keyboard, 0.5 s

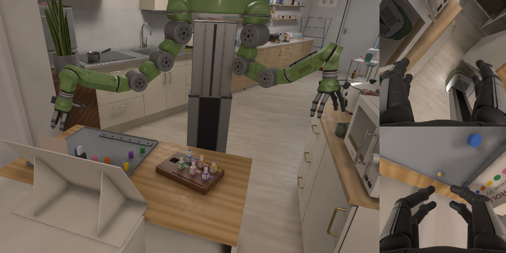R -596 545 1099, -35 94 -6, 20 1 -98, 29, tips 19 -22 147, 18 22 147, -18 22 146, -18 -22 146. L 636 418 1071, 14 98 -16, -91 6 -41, 126, tips 18 74 147, 18 -74 147, -18 -74 147, -18 74 147. Base. Camera 672, 2 43 90, 100 -4 0

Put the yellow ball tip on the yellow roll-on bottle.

R> a24 f64 w6 k1 e2 x1
